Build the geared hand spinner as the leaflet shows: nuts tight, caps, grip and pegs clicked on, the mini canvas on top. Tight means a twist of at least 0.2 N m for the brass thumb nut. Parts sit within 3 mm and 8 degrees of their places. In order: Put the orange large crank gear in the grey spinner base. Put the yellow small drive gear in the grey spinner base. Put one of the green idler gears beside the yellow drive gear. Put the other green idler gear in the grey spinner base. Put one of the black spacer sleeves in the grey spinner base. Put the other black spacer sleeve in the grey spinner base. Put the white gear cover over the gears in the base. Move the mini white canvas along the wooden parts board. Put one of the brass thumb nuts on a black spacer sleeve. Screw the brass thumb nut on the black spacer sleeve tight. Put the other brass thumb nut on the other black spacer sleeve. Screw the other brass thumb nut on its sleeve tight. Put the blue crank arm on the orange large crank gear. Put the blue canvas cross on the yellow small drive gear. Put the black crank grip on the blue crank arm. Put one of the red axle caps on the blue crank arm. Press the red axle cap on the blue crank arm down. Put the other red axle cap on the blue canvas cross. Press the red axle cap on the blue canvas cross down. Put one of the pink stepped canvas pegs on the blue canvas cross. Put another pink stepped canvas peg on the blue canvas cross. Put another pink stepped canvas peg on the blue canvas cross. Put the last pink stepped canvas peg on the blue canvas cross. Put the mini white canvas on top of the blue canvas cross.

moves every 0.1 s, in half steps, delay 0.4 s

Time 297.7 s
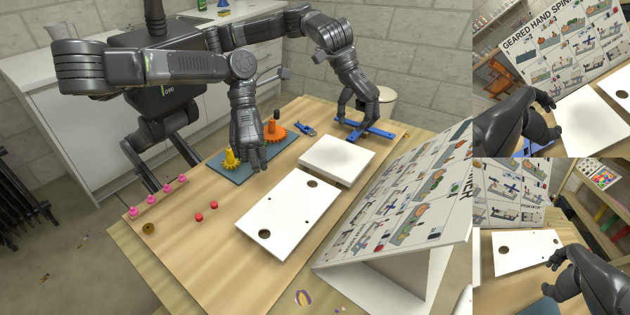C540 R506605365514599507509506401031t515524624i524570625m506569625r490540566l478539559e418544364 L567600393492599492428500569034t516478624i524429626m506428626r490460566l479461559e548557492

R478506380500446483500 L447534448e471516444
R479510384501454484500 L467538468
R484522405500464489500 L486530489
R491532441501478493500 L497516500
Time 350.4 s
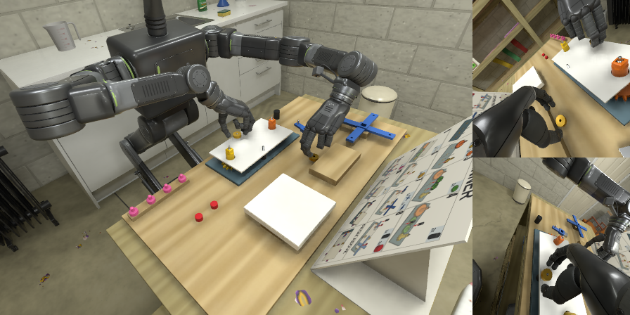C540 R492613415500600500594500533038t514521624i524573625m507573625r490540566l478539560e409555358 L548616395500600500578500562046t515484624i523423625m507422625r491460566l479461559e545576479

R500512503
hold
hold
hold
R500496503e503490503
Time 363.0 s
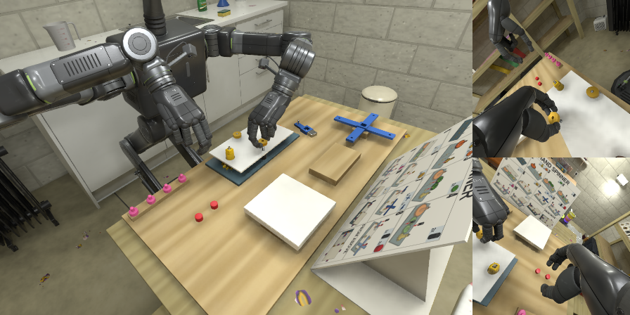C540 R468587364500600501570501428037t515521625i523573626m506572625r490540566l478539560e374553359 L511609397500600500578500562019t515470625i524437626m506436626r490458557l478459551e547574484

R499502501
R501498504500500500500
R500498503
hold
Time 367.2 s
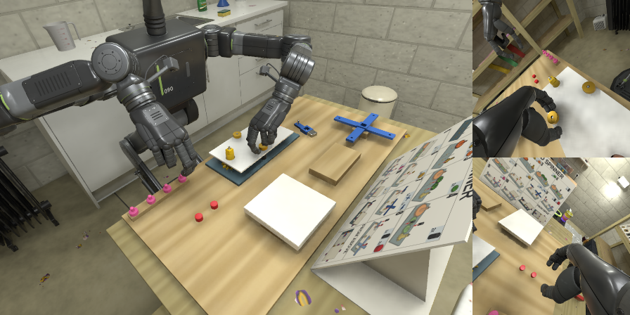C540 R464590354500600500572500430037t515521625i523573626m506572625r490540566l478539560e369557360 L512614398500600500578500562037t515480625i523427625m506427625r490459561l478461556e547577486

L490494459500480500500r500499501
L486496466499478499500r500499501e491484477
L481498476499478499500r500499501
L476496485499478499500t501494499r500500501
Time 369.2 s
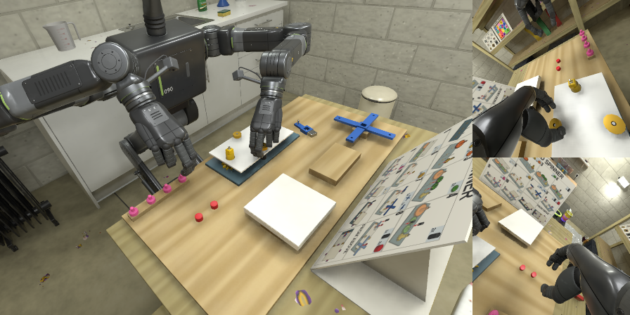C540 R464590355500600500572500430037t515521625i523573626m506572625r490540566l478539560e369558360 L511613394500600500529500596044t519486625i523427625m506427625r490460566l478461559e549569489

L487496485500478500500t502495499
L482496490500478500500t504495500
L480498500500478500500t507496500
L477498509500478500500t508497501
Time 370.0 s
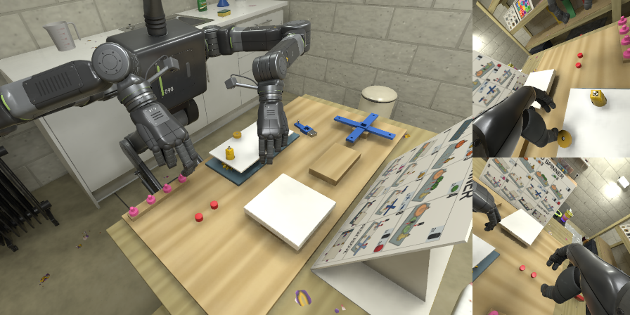C540 R464590354500600500572500430037t515521625i523573626m506572625r490540566l478539560e369558360 L512613387500600500501500600033t509475623i523427625m506427625r490460566l478461559e546566483

L519500530500478500500t499512502
L527500524501478499500t495511501
L533500515501478499500t493508500
L534498505501478499500t492504500
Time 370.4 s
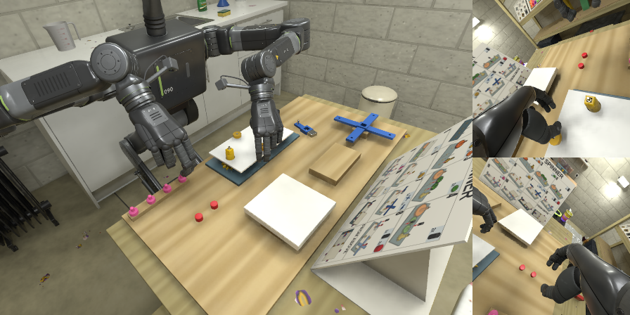C540 R463590354500600500572500430037t515521625i523573626m506572625r490540566l478539560e369557360 L509613391500600499487501599031t521473623i523427625m506427625r490460566l478461559e547564485

L532498496500478500500t491499500
L525498489500478500500t494496500
L517498483500478500500t497493500
L508498480500478500500t500493499
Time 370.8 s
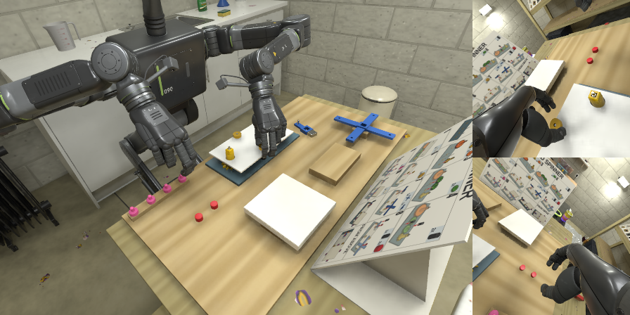C540 R463590354500600500572500430037t515521625i523573626m506572625r490540566l478539560e369557360 L514614394500600500473500596045t520487625i523427625m506427625r490460566l478461559e548563487

L500498480500478500500t502494499
L491498483500478500500t504494499
L484498490500478500500t504497500
L479498499500478500500t506498501
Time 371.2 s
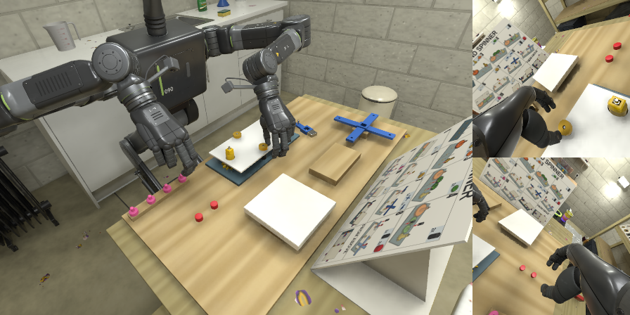C540 R464590354500600500572500430037t515521625i523573626m506572625r490540566l478539560e369558360 L518614392500600500459500591043t510485625i523427625m506427625r490460566l478461559e546563484

L475500509500480500500t507501501
L477500517500478500500t507504501e489490483
L482500527500478500500t506508501e494486494
L490500533500478500500t503511502e496492496
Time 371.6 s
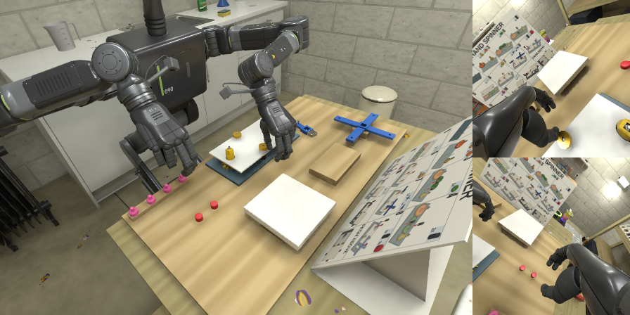C540 R464590354500600500572500430037t515521625i523573626m506572625r490540566l478539560e369558360 L517614388500600500447500585033t510475623i523427625m506427625r490460566l478461559e544562478

L497500537500478500500t499514502e501496504
L510500535501478499500t495514502
L520502531501478499500t492512501
L527500524501478499500t491506500
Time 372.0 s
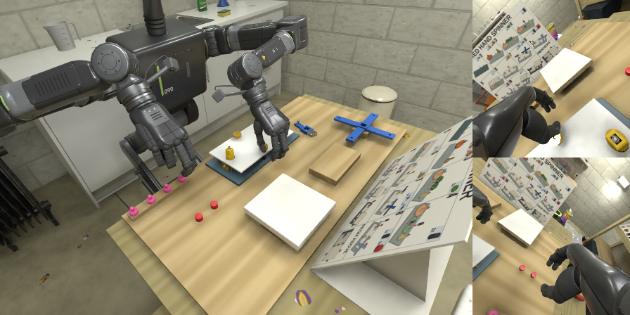C540 R463590354500600500571500430037t515521625i523573626m506572625r490540566l478539560e369557360 L514613390500600500435500576028t521471623i523427625m506427625r490460566l478461559e542560477

L531500514501478501500t491500500
L530498504501478501500t494496500
L527498496500480500500t497494500
L520498489500480500500t499493500
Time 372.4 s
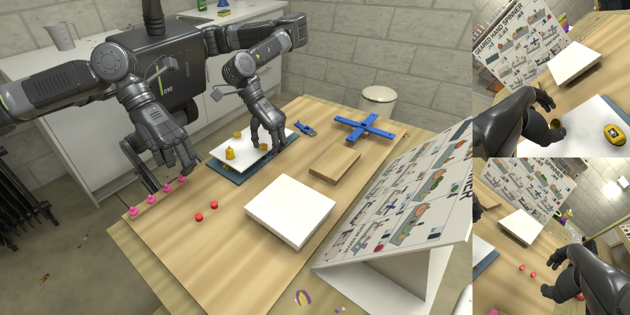C540 R463590354500600500572500430037t515521625i523573626m506572625r490540566l478539560e369557360 L515614396500600500425500566046t520488625i523427625m506427625r490460566l478461559e543560478

L511498486500478500500t501493500
L503498483500478500500t504494500
L493498484499478499500t505496499
L487500487499480499500t507498500
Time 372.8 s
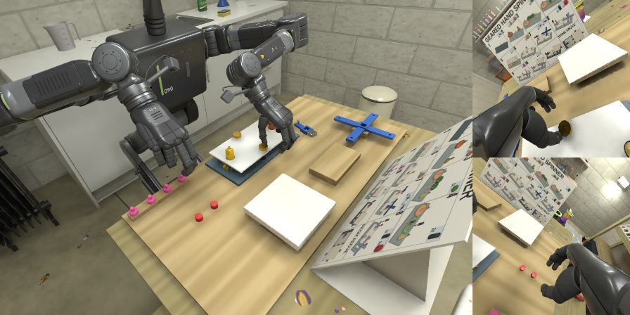C540 R464590354500600500572500430037t515521625i523573626m506572625r490540566l478539560e369557360 L521614396500600500417500555044t510486625i523427625m506427625r490460566l478461559e542560477

L486500494500486500500t507500500
L490500499t507503501
Lt505506501
Lt504507501
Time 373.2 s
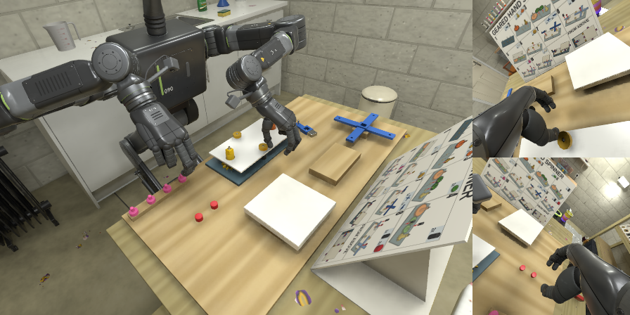C540 R464590354500600500572500430037t515521625i523573626m506572625r490540566l478539560e369557360 L522614393500600500410500543034t510476624i523427625m506427625r490460566l478461559e539561471

Lt502508501
L494500506500498500500t501508501
L486500506500490500500t500509501e490494487
L476500510500484500500t499509501
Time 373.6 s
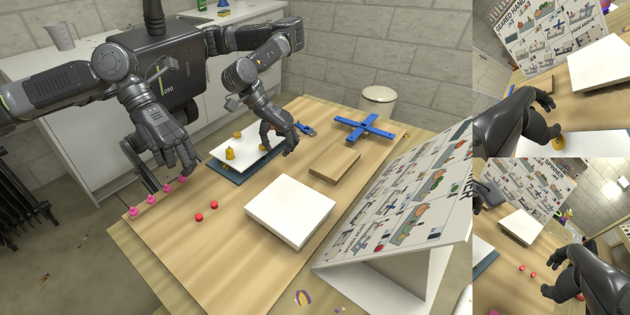C540 R464590354500600500572500430037t515521625i523573626m506572625r490540566l478539560e369557360 L520614392500600500408500538032t517474624i523427625m506427625r490460566l478461559e538561470

L472500517500480500500t498511501
L475500526500480500500t496512501
L485500533501478499500t493511501
L496500535501478499500t492508500e499498499
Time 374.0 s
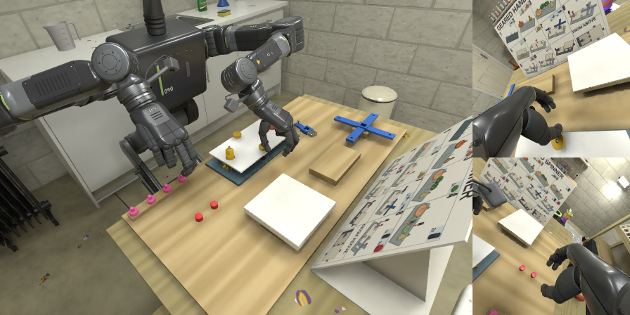C540 R464590354500600500572500430037t515521625i523573626m506572625r490540566l478539560e369557360 L520614392500600500406500535033t519475624i523427625m506427625r490460566l478461559e537560468

L506500534500478500500t491502500e500482506
L516498530500480500500t494498500e500474508
L521498524501478501500t497495500e500474508
L523498517501478501500t499494500e497480503
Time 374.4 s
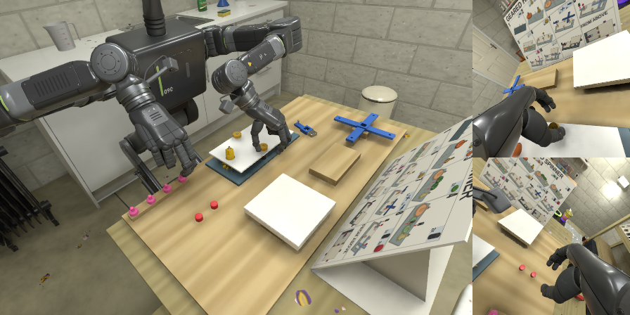C540 R463590354500600500572500430037t515521625i523573626m506572625r490540566l478539560e369557360 L515614395500600500402500521045t519487625i523427625m506427625r490460566l478461559e535560467

L524498507500478500500t502494499e493478499
L524496498500478500500t504493499
L518498493500478500500t505494499
L511498486500478500500t506495500
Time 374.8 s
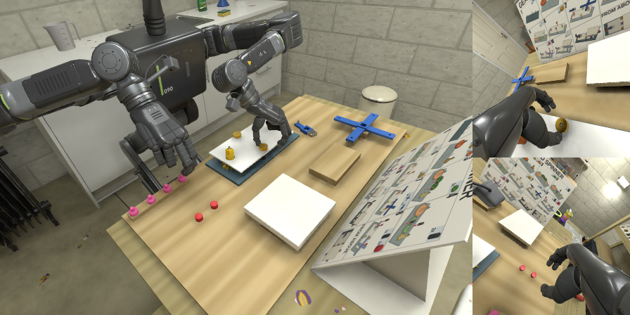C540 R464590354500600500572500430037t515521625i523573626m506572625r490540566l478539560e369557360 L518614401500600500400500507044t511486625i523427625m506427625r490460566l478461559e536556468

L500500483500480500500t506498500e477502472
L491500483500478500500t504500501e470488470
L483500489500478500500t504502501e466482469
L476498493499478499500t503505501e467486471
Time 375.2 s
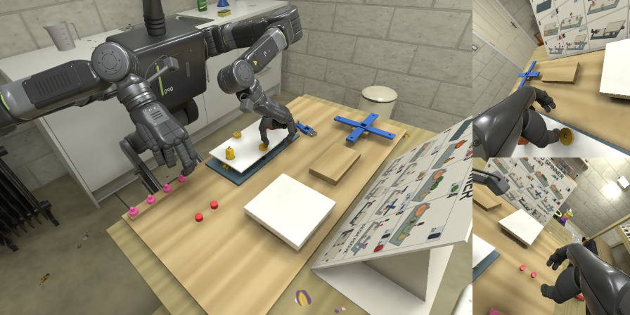C540 R464590354500600500572500430037t515521625i523573626m506572625r490540566l478539560e369557360 L523614400500600500400500493036t512478623i523427625m506427625r490460566l478461559e534554467

L472498500500478500500t502507501e469484475
L469500509500478500500t500509501e473486479
L469500517500480500500t497512502e477482486
L473500527500480500500t494513502e484482493
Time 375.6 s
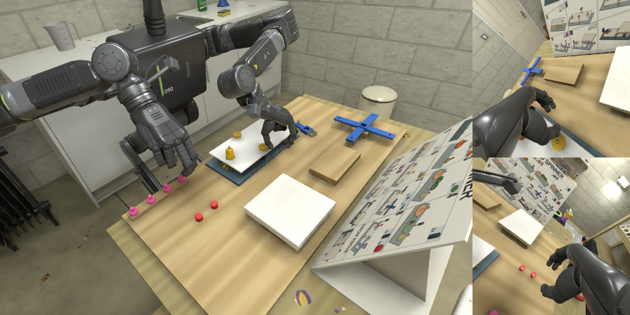C540 R464590354500600500572500430037t515521625i523573626m506572625r490540566l478539560e369557360 L521614397500600500402500479031t517473623i523427625m506427625r490460566l478461559e528552462

L480500534501480501500t491512501e492478503
L493500538501480501500t489507500e494480503
L507500535501480501500t489500499e499480507
L516498530500478500500t492495499e497482509
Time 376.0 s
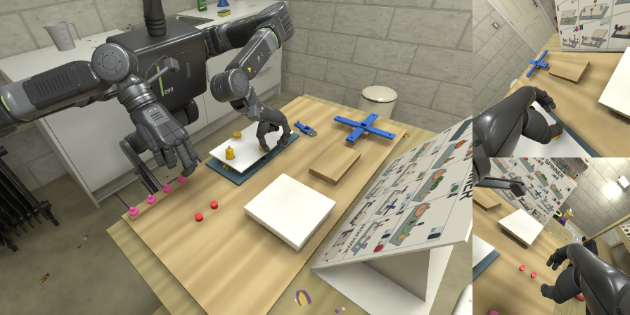C540 R464590354500600500572500430037t515521625i523573626m506572625r490540566l478539560e369557360 L517614397500600499406500465034t525476624i523427625m506427625r490460566l478461559e524548459

L520500522500478500500t496493500e501490507
L521500513500480500500t500492500
L523498503500484500500t502493500
L521498493500488500500t505494500
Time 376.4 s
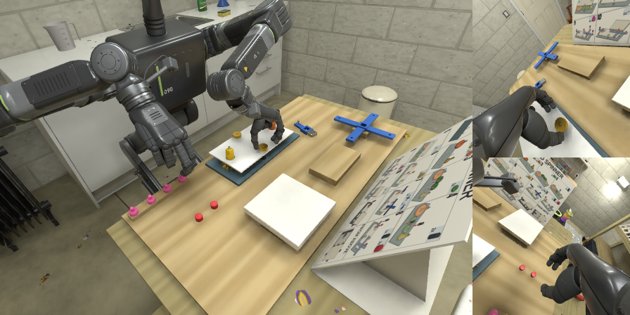C540 R463590354500600500572500430037t515521625i523573626m506572625r490540566l478539560e369557360 L516614403500600500412500452047t512490624i523427625m506427625r490460566l478461559e524544461

L514498483t506497500
L506498477t507499500e490522479
L496500473t507502501e489526477
L486500477t507504501e490528479
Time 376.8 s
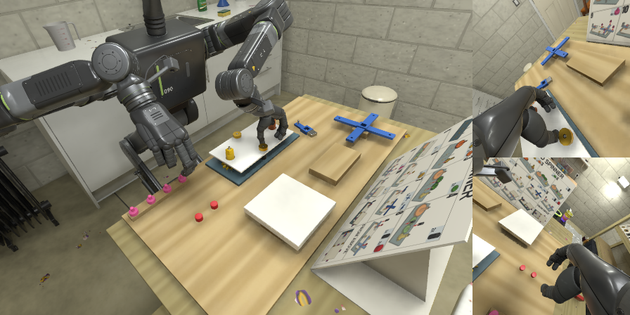C540 R464590354500600500572500430037t515521625i523573626m506572625r490540566l478539560e369557360 L520614405500600500419500442038t508480624i523427625m506427625r490460566l478461559e524544461

L476500482t505507501e487524479
L469500492t502509501e490522482
L465500504t499510501e496520487
L468500516t495510501e503512497
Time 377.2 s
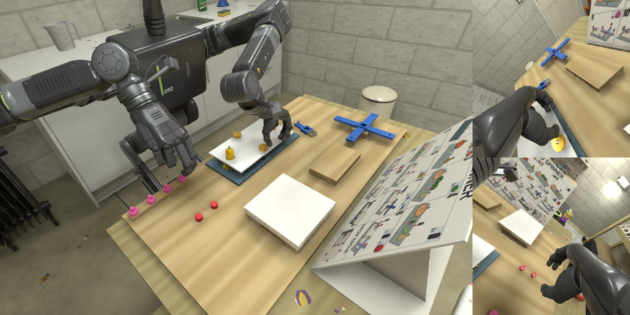C540 R464590354500600500572500430037t515521625i523573626m506572625r490540566l478539560e369558360 L521614401500600500420500440031t515473623i523427625m506427625r490460566l478461559e523548458

L476500527t492509501e506496506
L489500534t491505501e510488513
L503498537t490499500e516488518
L510494532t492494500e517490520
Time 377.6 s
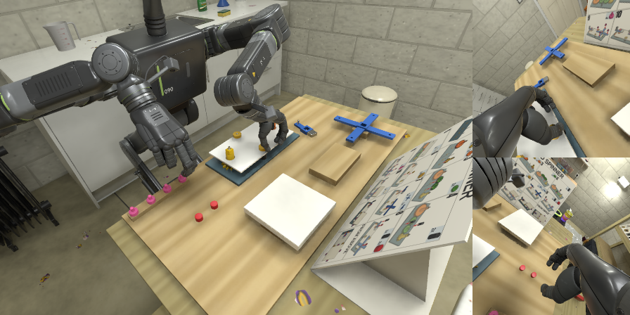C540 R464590354500600500572500430037t515521625i523573626m506572625r490540566l478539560e369557360 L517614399500600499420500440036t524478624i523427625m506427625r490460566l478461559e522551456

L507488524t494491499
L500482508t499491499
L491482483t502494499
L486490466t504498500e477520472
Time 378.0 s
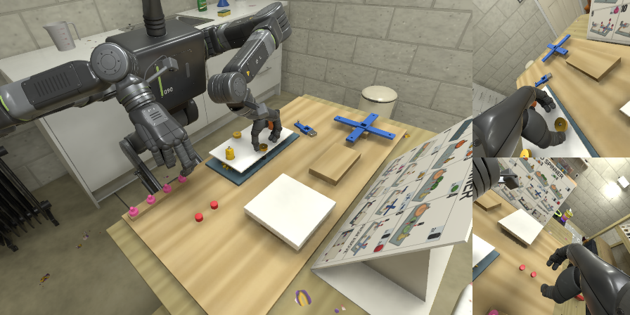C540 R463590354500600500572500430037t515521625i523573626m506572625r490540566l478539560e369557360 L514614404500600499420500440047t514490625i523427625m506427625r490460566l478461559e525549459

L481500459e471534461
L483506466
hold
L496500496
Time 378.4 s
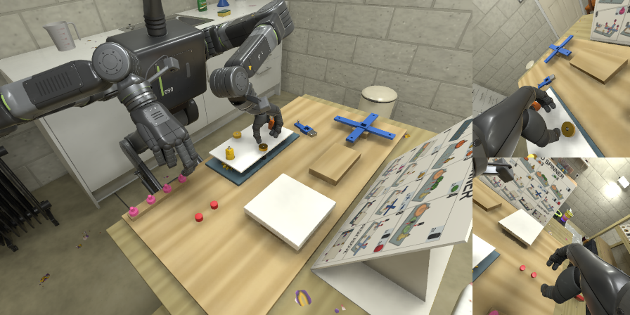C540 R464590354500600500572500430037t515521625i523573626m506572625r490540566l478539560e369558360 L515612404500600499420500440037t512479624i523427625m506427625r490460566l478461559e523549458

hold
hold
hold
L499506501
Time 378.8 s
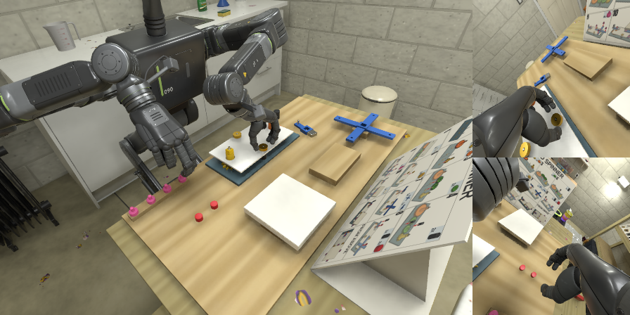C540 R464590354500600500572500430037t515521625i523573626m506572625r490540566l478539560e369557360 L512613398500600500420500441038t515480624i523427625m506427625r490460566l478461559e521552454

L499512501e501518496
L499510501e501518496
Le501516496
L500498503
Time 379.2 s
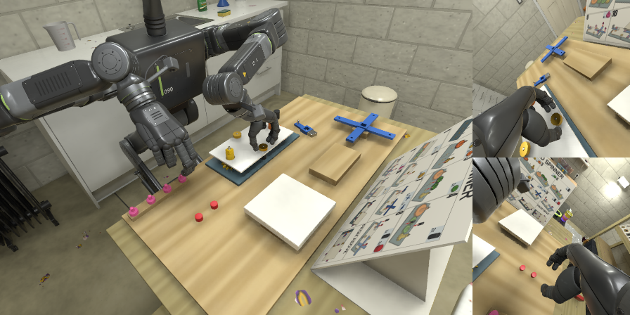C540 R464590354500600500572500430037t515521625i523573626m506572625r490540566l478539560e369557360 L512613398500600500420500441038t515480624i523427625m506427625r490460566l478461559e521553454

hold
hold
Lt500495500i500505500m500506500
Lt500489500i500511500m500511500
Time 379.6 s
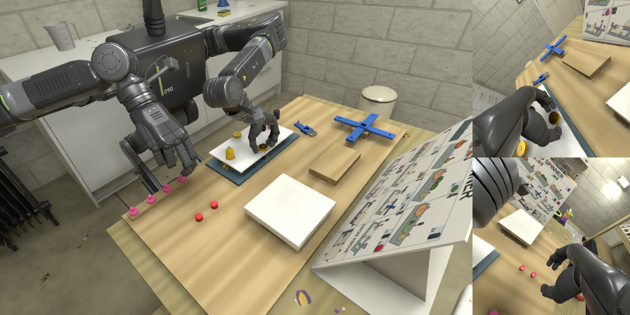C540 R464590354500600500572500430037t515521625i523573626m506572625r490540566l478539560e369557360 L512614398500600500420500441038t515480624i523427625m506427625r490460566l478461559e521555454

Lt500488500i500512500m500511500
Lt501495499i500502499m500502499
Lt502484495i499505498m500505497r500499498l501500499
Lt504470487i498512495m499512493r500500497l501500497
Lt505463483i498517494m499516492r500500497
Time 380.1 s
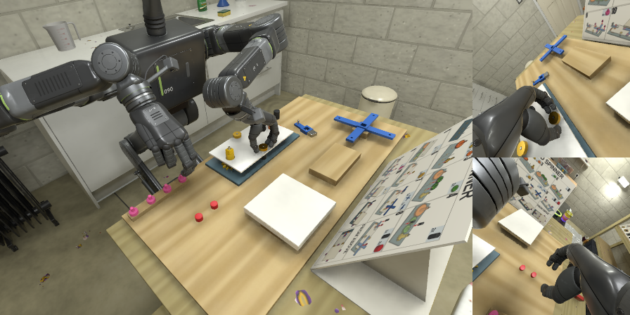C540 R464590354500600500572500430037t515521625i523573626m506572625r490540566l478539560e369557360 L512614398500600500420500441024t515473625i524434625m506435626r490460566l478461559e521555454

Lt505465484r500500497l501500497
Lt505464483i497519493m499517493r500500497
Lr500500497l500499498
Lr500500497l500500498
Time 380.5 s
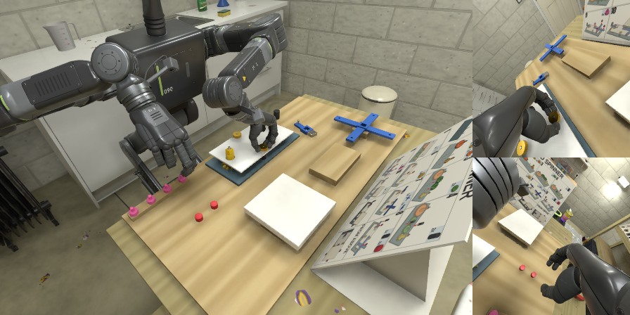C540 R463590354500600500572500430037t515521625i523573626m506572625r490540566l478539560e369557360 L511615398500600500419500441018t514469623i523436625m506437624r490460564l479461557e521555454

Lm501515493l500500498
Lt506465484m501514493r500499497l500499498
L503498503500502500500t506467485i498517494m501513494
L503498503500514500500t505468486i498516494l500499499
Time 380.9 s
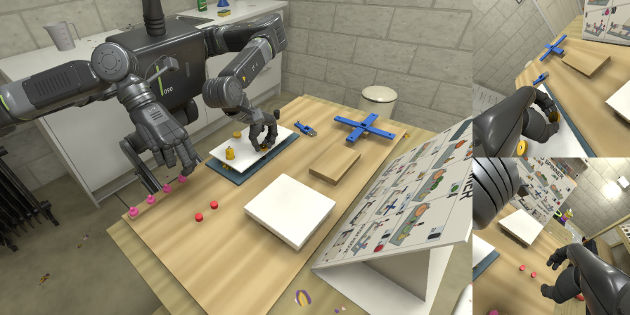C540 R464590354500600500572500430037t515521625i523573626m506572625r490540566l478539560e369557360 L511615398500600500419500441016t514469624i523437625m504439624r490460560l479460554e521555454

L503498503500530500500t505469487m500512495r499499499l500499499
L503498503500540500500t505470488i498515495
L503498500500542500500t505471488m499511495r500499499l500499499
L503500500500542500500r500499499e513486515
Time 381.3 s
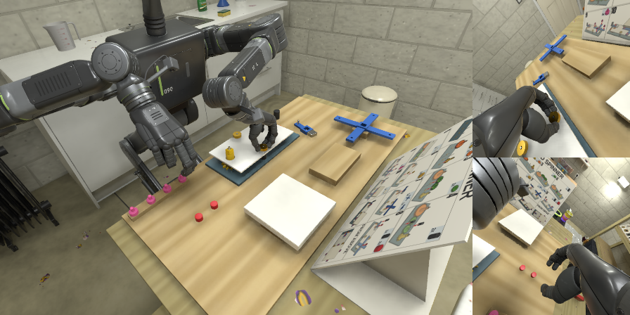C540 R464590354500600500572500430037t515521625i523573626m506572625r490540566l478539560e369557360 L511615398500600500419500442016t514469624i523437625m506439624r490459557l479459552e521555454

L503500500499542499500t505472489i498514495e509472517
L501500501499542499500r500499499e507462521
L503500500500542500500
L503500500500540500500
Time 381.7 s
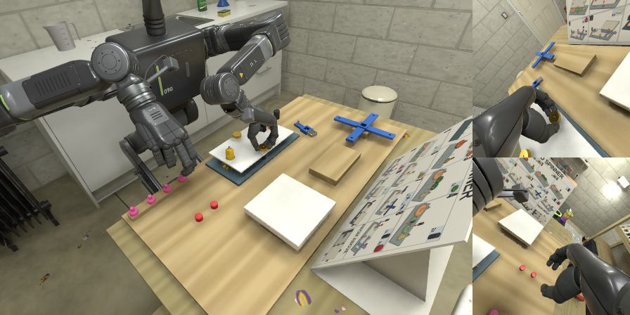C540 R464590354500600500572500430037t515521625i523573626m506572625r490540566l478539560e369557360 L511615398500600501407500463017t514469624i524437625m506439624r490458556l478458551e524553457

L503500500500542500500e519488524
L501500501499542501500
L501500501499542501500
L501500499499542501500e524506524
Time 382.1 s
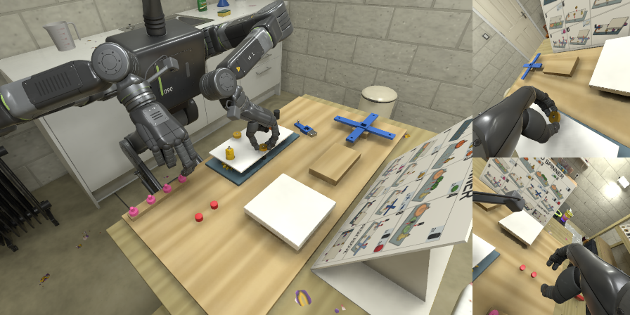C540 R464590354500600500572500430037t515521625i523573626m506572625r490540566l478539560e369557360 L511615398500600501401500489016t514469624i524437625m505439624r490457556l478458551e526548461

L501500499499542499500t505471488i497515495
L500500500499542499500
L500500500500542500500
L500500500500542500500
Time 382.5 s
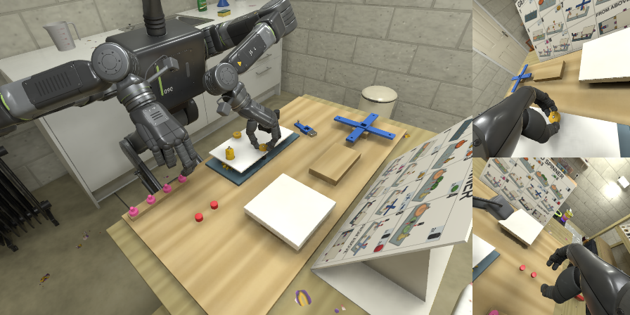C540 R464590354500600500572500430037t515521625i523573626m506572625r490540566l478539560e369558360 L512615398500600500401500515016t514470624i524437625m505439624r490457556l478458551e530547466

L500500500499542501500
L500500500499542501500
L500500500499542501500
L499500499500542500500
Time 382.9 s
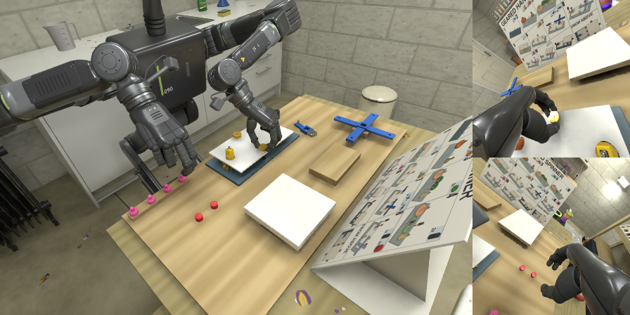C540 R464590354500600500572500430037t515521625i523573626m506572625r490540566l478539560e369558360 L512615398500600501409500541017t515470624i523437625m505439624r490457556l478458551e535547471

L499500499500544500500e519504530
L499500499500544500500
L499500499499542501500t504470488m500510496
L499500499499542501500
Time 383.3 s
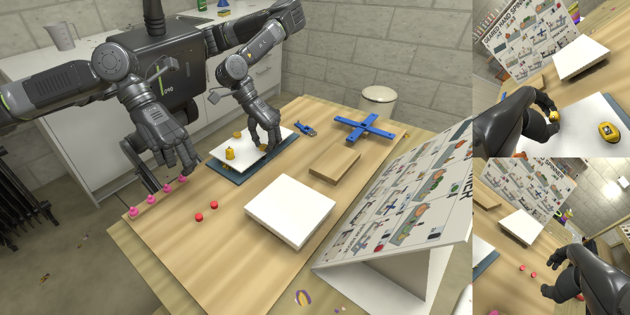C540 R464590354500600500572500430037t515521625i523573626m506572625r490540566l478539560e369558360 L512615398500600500423500564016t515470624i523437625m505439624r490457556l478458551e539549477

L499500499499542501500
L497500500499542501500e516506530
L497500500499542501500t503471488m500509496
L497500500500542500500
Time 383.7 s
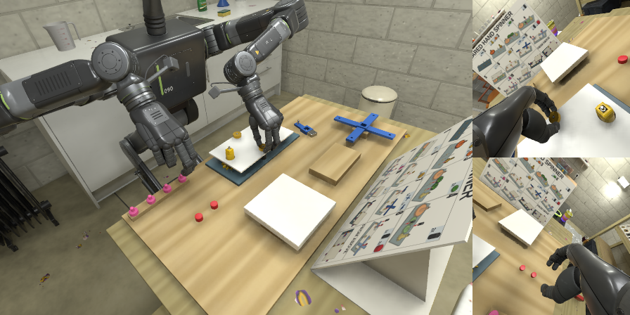C540 R464590354500600500572500430037t515521625i523573626m506572625r490540566l478539560e369557360 L512615398500600501443500582016t515470624i523437625m505439624r490457556l478458551e543550483

L497500500500544500500
L497500500499544501500
L497500500499542501500
L497498500499542501500
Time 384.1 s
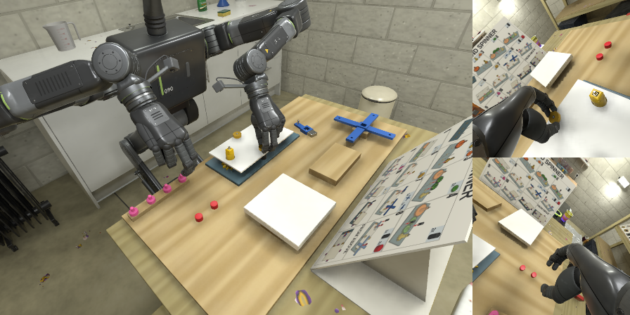C540 R464590354500600500572500430037t515521625i523573626m506572625r490540566l478539560e369557360 L512615398500600500467500594016t514470624i523437625m505439624r490457556l478458551e545551488

L497498500500542500500t504472489m501508497
L497500500500542500500e507514510
L496500501499540501500
L496500501499532501500
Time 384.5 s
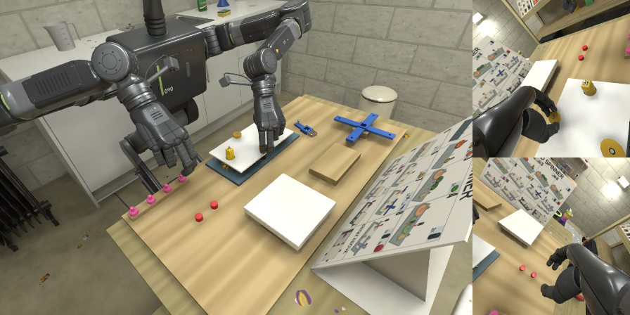C540 R464590354500600500572500430037t515521625i523573626m506572625r490540566l478539560e369557360 L512615398500600500493500600016t514470624i523437625m505439624r490457556l478458551e547554491

L496500501499524501500t504473490i498514495
L496498501500518500500
L496500501500516500500t504474490
L496500501500514500500
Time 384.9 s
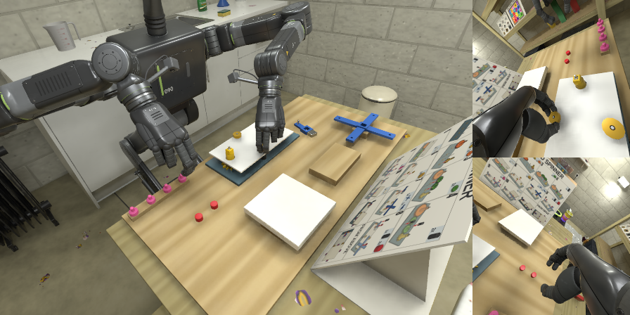C540 R464590354500600500572500430037t515521625i523573626m506572625r490540566l478539560e369558360 L512615397500600500519500598017t514470624i523437625m506439625r490457556l478458551e549557493

L496500501500516500500
L496500501500524500500
L496500501501534501500
L494500503501540501500e498524484
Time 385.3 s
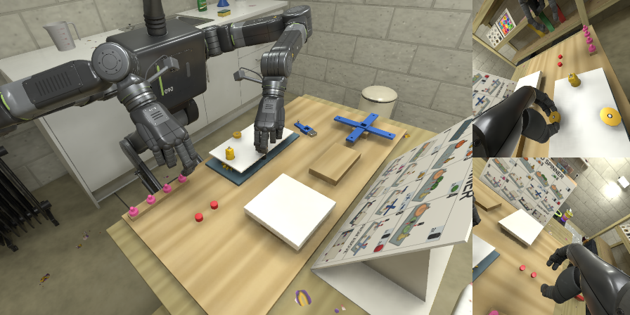C540 R464590354500600500572500430037t515521625i523573626m506572625r490540566l478539560e369558360 L512615397500600500530500595017t514470624i523437625m506439625r490457556l478458551e549559493

L494500503500540500500
L494498503499528501500
hold
hold
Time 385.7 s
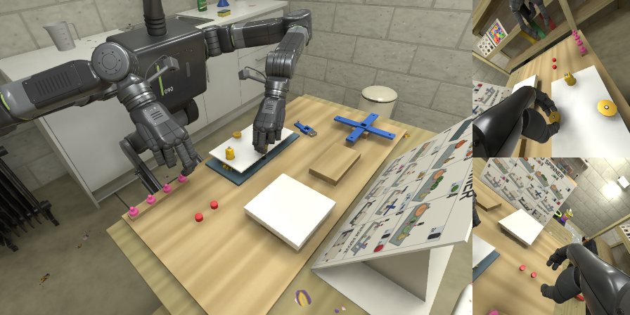C540 R464590354500600500572500430037t515521625i523573626m506572625r490540566l478539560e369558360 L512615397500600500545500589017t514470624i523437625m506439625r490457556l478458551e549563491

hold
Lt503479493i499511496m499506497
L496496504t501493498i500504499m500502499
L497494503t500501500i500499500m500499500
